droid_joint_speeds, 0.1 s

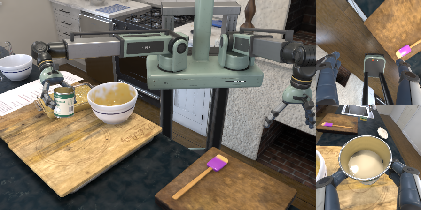R joints 63 97 213 54 -99 -12, 498 -629 226, 68 43 -59, 64 -74 20, 66, tips 0 -45 146, 12 38 146, -12 38 147. L joints 0 106 238 0 -106 90, 683 169 231, 0 0 -100, 0 -100 0, 126, tips 0 75 145, 12 -74 147, -12 -74 147. Torso joints 714. Camera 1475 -315 805, -85 4 -52, 5 100 0

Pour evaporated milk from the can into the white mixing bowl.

[0.04, 0.08, -0.070, -0.03, -0.32, -0.65, 0.59, 0.000, 0.000, 0.000, 0.000, 0.000, 0.000, 0.000, 0.000, 0.000, 0.00, 0.00, 0.000, 0.00, 0.00, 0.00, 0.00, 0.000, 0.000, 0.000, 0.000, 0.000, 0.000, 0.000, 0.000, 0.000, 0.000]
